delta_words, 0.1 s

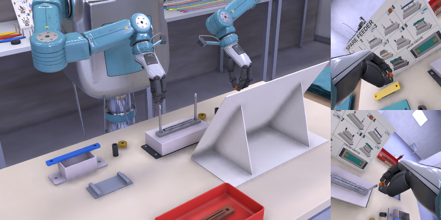R -43 528 1159, 0 100 0, 38 0 -93, 10, tips 16 33 124, 24 58 126, 7 57 125. L 227 555 1296, 0 100 0, -67 1 74, 9, tips 14 -31 124, 24 -55 126, 6 -54 125. Base. Camera 713, -1 44 90, 100 3 0

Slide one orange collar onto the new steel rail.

R right 6 down 5 away 5 tipaway 0 close 10t501516495i498492497m499493497 L left 1 close 9t503484495i497513495m500506497
